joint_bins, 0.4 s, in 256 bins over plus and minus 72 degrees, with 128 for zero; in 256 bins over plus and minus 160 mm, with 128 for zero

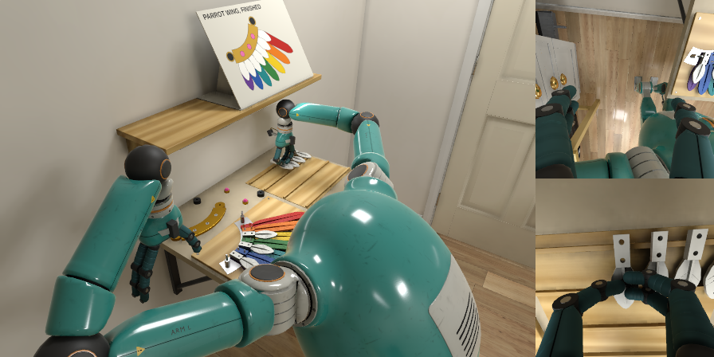R joints 84 94 -48 83 -84 90 -75, 536 -489 30, 3 1 -100, -3 -100 -1, 0, tips 0 -8 130, 12 6 131, -12 6 131. L joints 111 102 -27 130 -44 115 -19, 299 289 235, 0 0 -100, 0 -100 0, 126, tips 0 75 145, 12 -74 147, -12 -74 147. Torso joints 313. Base. Camera -172 605 774, 50 -69 -53, -82 -58 -2

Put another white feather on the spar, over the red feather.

129 128 128 128 128 129 128 1 128 128 128 128 128 128 128 128 128 128 128 128 128 128 128 128 255 128 128 128 128 128 128 128 128 128 128 128 128 128
